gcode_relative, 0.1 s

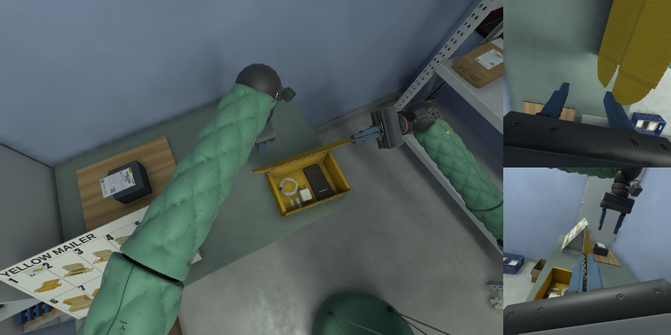R 789 -41 1078, 8 100 0, 86 -7 51, 2. L 892 223 1106, 7 0 -100, -100 7 -7, 58. Base. Camera 598 350 1655, 37 -13 -92, -40 -91 -3

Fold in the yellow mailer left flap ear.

T1 G91 G1 X0.0 Y-0.3 Z0.0 A0.0 B0.0 C0.0 S0.0
T2 G91 G1 X-1.8 Y-0.3 Z0.0 A-0.6 B-1.4 C0.0 S57.6
